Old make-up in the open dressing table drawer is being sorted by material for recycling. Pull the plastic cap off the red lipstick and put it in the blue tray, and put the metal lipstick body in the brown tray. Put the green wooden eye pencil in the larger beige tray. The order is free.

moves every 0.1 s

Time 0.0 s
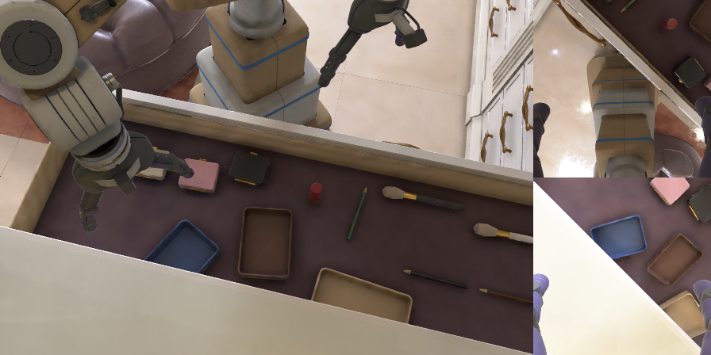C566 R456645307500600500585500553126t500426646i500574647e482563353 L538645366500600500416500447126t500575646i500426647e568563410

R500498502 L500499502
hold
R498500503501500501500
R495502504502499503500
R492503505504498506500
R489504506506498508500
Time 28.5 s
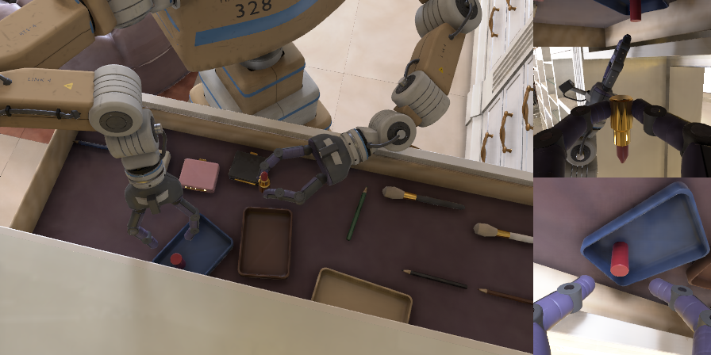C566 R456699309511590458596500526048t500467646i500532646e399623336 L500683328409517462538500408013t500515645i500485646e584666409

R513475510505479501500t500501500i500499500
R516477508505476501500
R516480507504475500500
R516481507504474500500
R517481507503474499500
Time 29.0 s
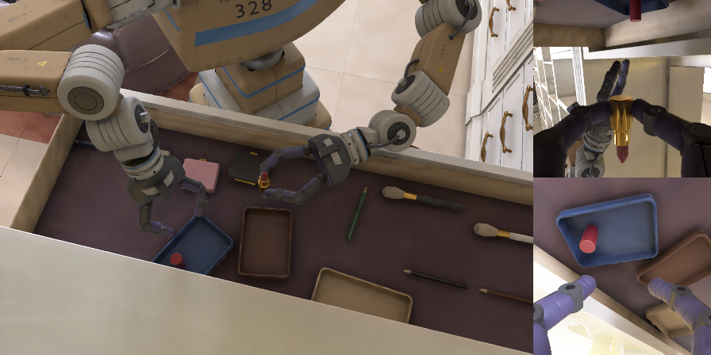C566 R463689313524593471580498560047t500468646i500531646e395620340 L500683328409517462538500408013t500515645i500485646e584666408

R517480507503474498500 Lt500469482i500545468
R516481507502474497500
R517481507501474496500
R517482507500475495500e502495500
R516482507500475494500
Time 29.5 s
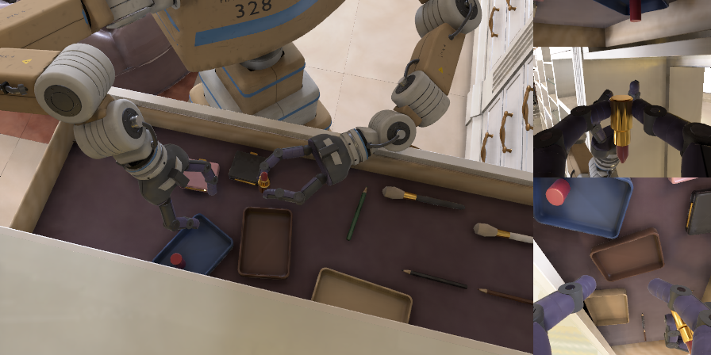C566 R473678317539592492538492592047t500468646i500531646e395618340 L500683328409517462538500408013t500515645i500485646e584666409

R516481507499475493500
R516482507499475493500
R516482507498475492500
R516481507497476491500
R517481508497476490500
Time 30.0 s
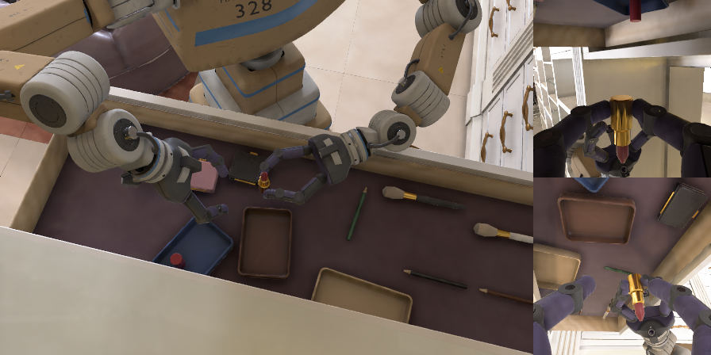C566 R482669321551585510491493599047t500468646i500531646e398616339 L500683328409517462538500408013t500515645i500485646e584666409

R517482507497476489500
R515483507497478490500
R510489505498487494500
hold
R500498502500499499500
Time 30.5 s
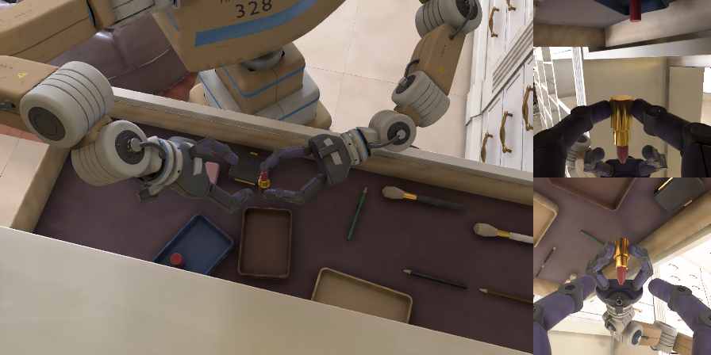C566 R488663323557579523462500593047t500468646i500531646e401615337 L500683328409517462538500408013t500515645i500485646e584666409

hold
hold
R510511504e505500497
R518522507500501500500t500505499i500492499
R519524508t500502500i500497500
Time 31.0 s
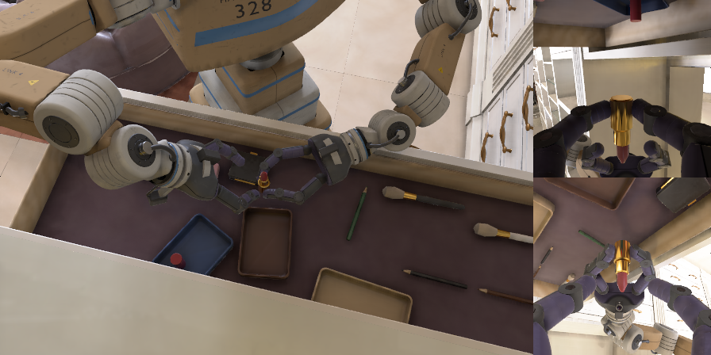C566 R492668324557579524462500592044t500469646i500530646e403616336 L500683328409517462538500408013t500515645i500485646e584666409

R516519508500501500500t500509498i500488497
R512515507t500499501i500500501
R508510505t500499501i500502501
R504504503t500497501
hold
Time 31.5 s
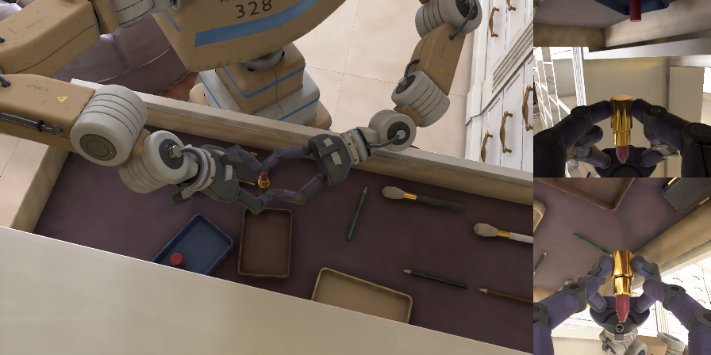C566 R498675327557579523462500593039t500472646i500527646e406618334 L500683328409517462538500408013t500515645i500485646e584666408

hold
Rt500505500i500495500
Ri500495500
Rt500505500i500495500
Rt500505500i500495500
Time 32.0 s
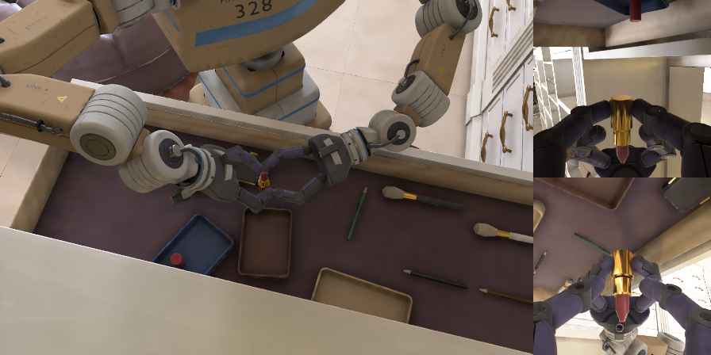C566 R498675327557579523463500593029t500477646i500523646e405618334 L500683328409517462538500408013t500515645i500485646e584666409

Rt500505500i500495500
Rt500505500i500495500
Rt500505500i500495500
Rt500505500i500495500
Rt500505500i500495500
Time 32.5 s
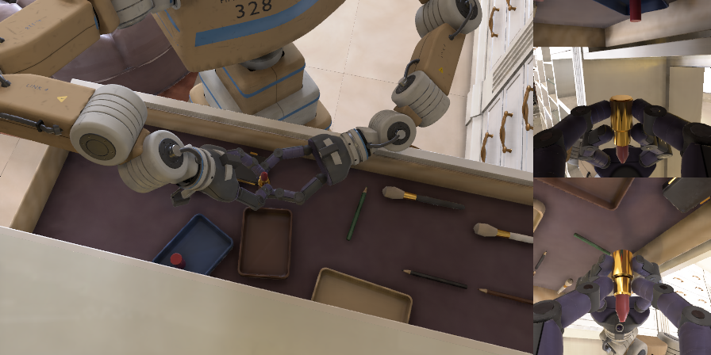C566 R498675327557579523463500593014t500485646i500515647e405618334 L500683328409517462538500408013t500515645i500485646e584666409

Rt500505500i500495500
Rt500506498i500491497
Rt500518491i500473486
Rt500529482i500459472
Rt500531479i500456467
Rt500532480i500455467
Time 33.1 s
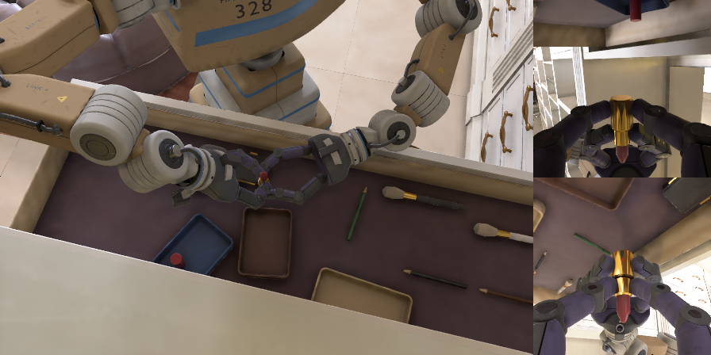C566 R498675327557579523463500593009t500488645i500513646e406618334 L500682328409517462538500408013t500515645i500485646e584666408

Lt500476487i500536478
Rt500530481 Lt500491497i500514495
Lt500501500i500499500
Lt500503500i500497500
Lt500505500i500496500
Lt500515500i500486500
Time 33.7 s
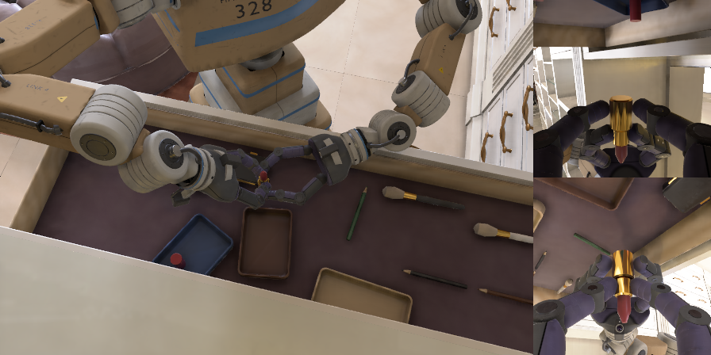C566 R498675327557579523463500593009t500488645i500513646e406618334 L500683328409517462538500408021t500518646i500481646e584666409

Li500486500
Lt500509500i500490500
Li500497500
hold
R499498501 L501498502t500503500i500497500
R491496498 L503497503
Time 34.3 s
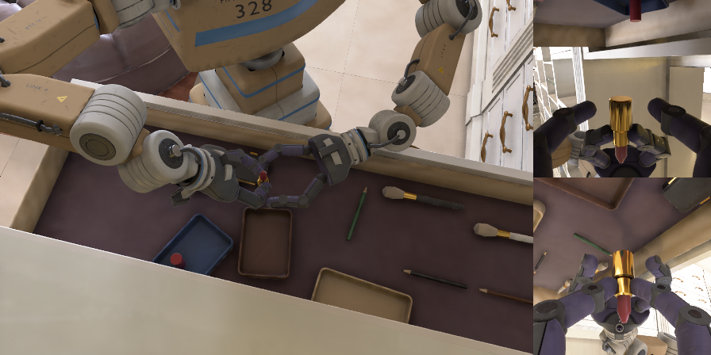C566 R497675326557579523463500593009t500488645i500513646e405618334 L500683328409517462538500408046t500532646i500469646e584666409

R484495494 L507497505t500504500i500496500
R486501491500501500500 L512496507
R493512489500503500500 L517495508
R502525487500505501500 L521495509
R508534485500506500500 L523495510
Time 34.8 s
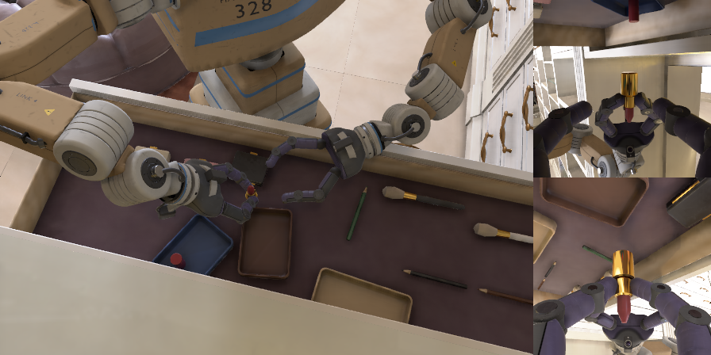C566 R492678321558579522465500594009t500488645i500513646e403621334 L506681330409517462539500408054t500535646i500465646e590666412

R510539484499506500500 L523494511
R510540484499507500500e514512490 L523494511500501500500
R511539484499507500500 L523494511
R510536486499507500500 L522494510
R506523492 L514496507
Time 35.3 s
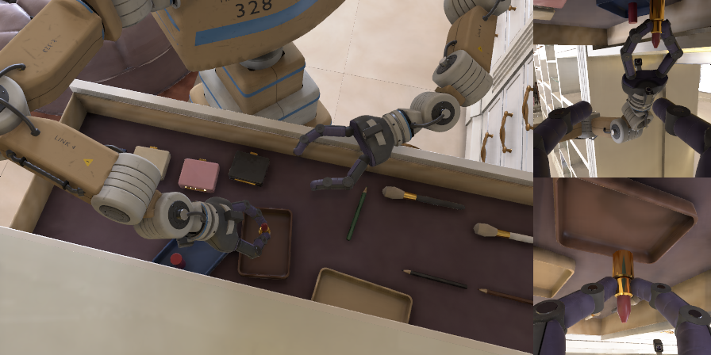C566 R498701311559579514477499597009t500488645i500513646e410629329 L519679336409517462538500408054t500536646i500465646e599665418

R502507498
hold
hold
R501511502500501500500
R501523502
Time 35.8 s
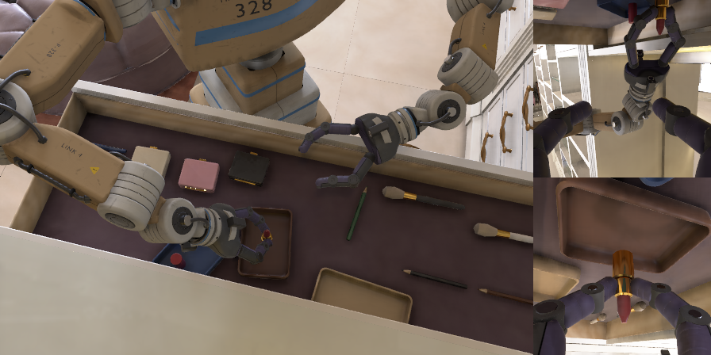C566 R499706310560579513479500598009t500488645i500513646e411630329 L521679336409517463538500407054t500536646i500465646e600665418

R500522501
R500512501t500523487i500463477
R500504502t500508497i500486495
Rt500499500i500501500
Rt500497500i500503500
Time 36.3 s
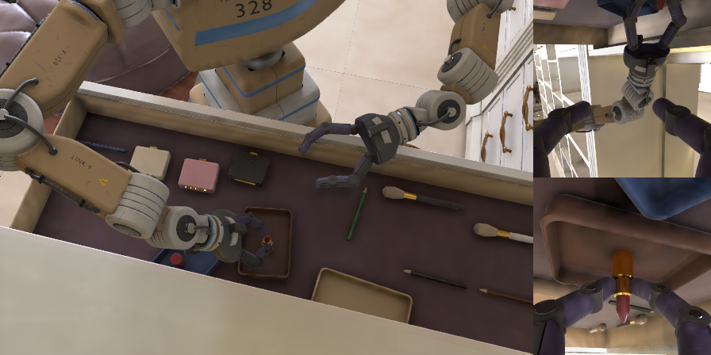C566 R499712310560579513479500598011t500487645i500514646e412634328 L521679336409517463538500407054t500536646i500465646e600665418

Rt500496500i500505500
Rt500485500i500515500
Rt500485500
Rt500489500i500509500
Rt500497500
